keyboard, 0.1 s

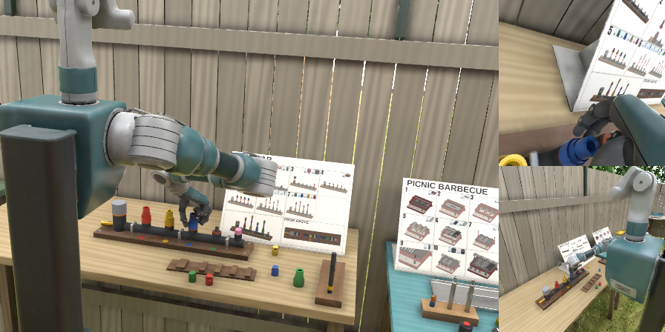R -145 661 1465, 0 100 0, 81 0 58, 36, tips 15 21 124, 24 72 125, 6 73 126, -10 40 66, -21 39 59. Base. Camera 745, 2 30 95, 100 -5 0

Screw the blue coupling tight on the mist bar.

> a1 q10
